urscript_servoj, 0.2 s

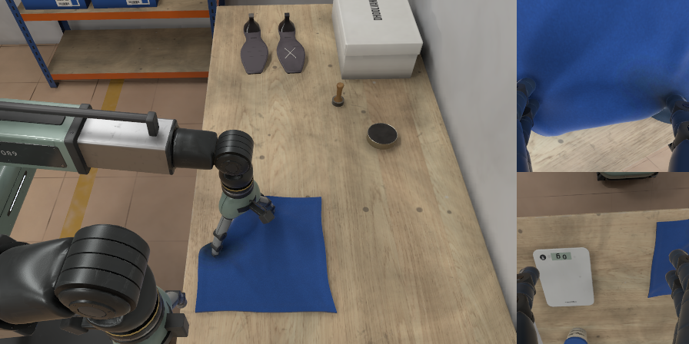R joints 4 114 95 0 -114 -94, 520 -201 257, 0 0 -100, 0 100 0, 126, tips 0 -75 146, 12 74 147, -12 74 147. L joints -4 86 126 0 -86 50, 594 127 17, 0 0 -100, -70 -71 0, 126, tips 0 75 146, 12 -74 146, -12 -74 146. Torso joints 635. Camera 655 -358 829, -3 62 -79, 100 1 -3
servoj([0.0653, 1.9827, 0.095, -0.0001, -1.9829, -1.6369]) # right
rq_move(0) # right
set_thumb([0.000, -0.075, 0.146]) # right
set_index([0.012, 0.074, 0.147]) # right
set_middle([-0.012, 0.074, 0.147]) # right
servoj([-0.0780, 1.5091, 0.126, 0.0004, -1.5077, 0.8664]) # left
rq_move(0) # left
set_thumb([0.000, 0.075, 0.146]) # left
set_index([0.012, -0.074, 0.146]) # left
set_middle([-0.012, -0.074, 0.146]) # left
set_torso([0.635])

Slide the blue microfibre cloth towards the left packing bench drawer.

servoj([-0.0646, 1.5030, 0.126, -0.0001, -1.5049, 0.8543]) # left
set_thumb([0.000, 0.072, 0.147]) # left
set_middle([-0.012, -0.074, 0.147]) # left
